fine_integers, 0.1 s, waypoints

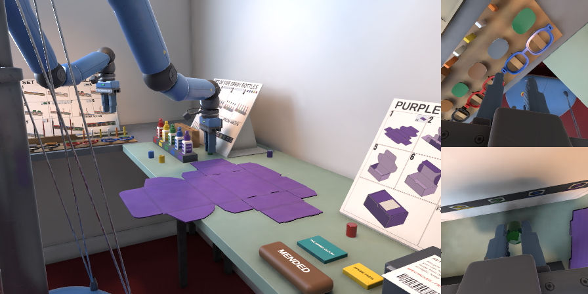R 571 -198 22, 0 0 -100, -59 -81 0, 20. L 554 287 146, 0 0 -100, -3 -100 0, 30. Base. Camera -612 -866 366, 86 45 -24, 47 -89 -1
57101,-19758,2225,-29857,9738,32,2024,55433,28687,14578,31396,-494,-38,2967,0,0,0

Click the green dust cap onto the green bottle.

57084,-19802,7300,-29852,9717,-45,0,55388,28675,14616,31403,-264,4,2967,-9,-1,4
